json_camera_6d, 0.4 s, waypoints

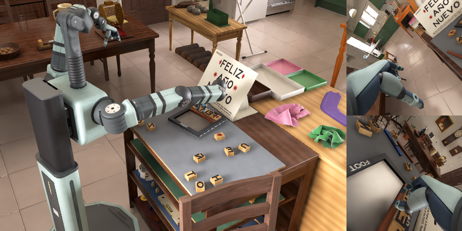R 141 -27 1918, 0 83 56, -69 -40 60, 13, tips 13 21 105, 13 58 105, 6 36 62, -8 34 55. L -325 -388 1981, 0 83 55, -70 39 -59, 60, tips 13 11 103, 13 -88 104, 5 -37 62, -8 -34 55. Base. Camera 1108, 0 -83 -55
{"right": {"position": [0.141, -0.027, 1.918], "rotation": [-0.720, 0.384, -0.577, -0.693, -0.404, 0.597], "gripper": 0.013, "thumb": [0.013, 0.021, 0.105], "index": [0.013, 0.058, 0.105], "middle": [0.006, 0.036, 0.062], "ring": [-0.008, 0.034, 0.055]}, "left": {"position": [-0.325, -0.388, 1.981], "rotation": [0.710, 0.392, -0.585, -0.704, 0.390, -0.594], "gripper": 0.060, "thumb": [0.013, 0.011, 0.103], "index": [0.013, -0.088, 0.104], "middle": [0.005, -0.037, 0.062], "ring": [-0.008, -0.034, 0.055]}, "base": [0.000, 0.000, 0.000]}

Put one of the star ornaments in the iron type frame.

{"right": {"position": [0.155, -0.030, 1.880], "rotation": [-0.910, 0.229, -0.346, -0.415, -0.507, 0.755], "gripper": 0.019, "thumb": [0.013, 0.018, 0.105], "index": [0.013, 0.061, 0.105], "middle": [0.006, 0.037, 0.061], "ring": [-0.008, 0.034, 0.055]}, "left": {"position": [-0.324, -0.388, 1.981], "rotation": [0.710, 0.393, -0.585, -0.705, 0.391, -0.592], "gripper": 0.060, "thumb": [0.013, 0.010, 0.103], "index": [0.013, -0.089, 0.104], "middle": [0.005, -0.036, 0.062], "ring": [-0.009, -0.034, 0.055]}, "base": [0.000, 0.000, 0.000]}
